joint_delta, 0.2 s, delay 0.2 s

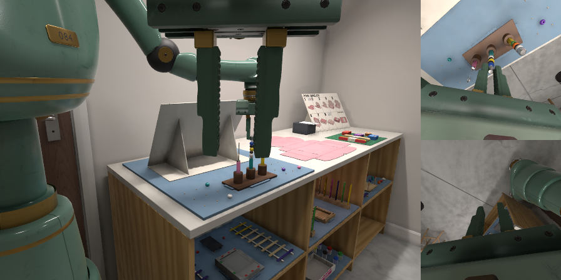R joints 23 6 -19 99 119 164 33, 417 -168 1102, 0 0 -100, -100 -8 0, 26. L joints 25 15 24 60 37 -106 98, 420 475 969, 0 0 -100, 100 5 0, 13. Torso joints 596. Base. Camera 430 -345 1142, -18 96 -23, 98 18 0

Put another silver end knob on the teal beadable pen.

L500501499495499507497497 B500500500
